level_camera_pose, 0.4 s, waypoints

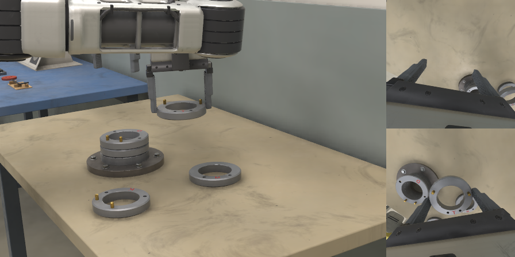R -37 296 1201, 0 100 0, 99 0 12, 99. L -194 252 1439, 0 100 0, 81 0 -59, 110. Base. Camera 420, -1 28 96, 100 4 0
R491574550500600500599500512099 L451563610500600500581500441110 B500500500

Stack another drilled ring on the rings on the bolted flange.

R469574551500600500596500472089
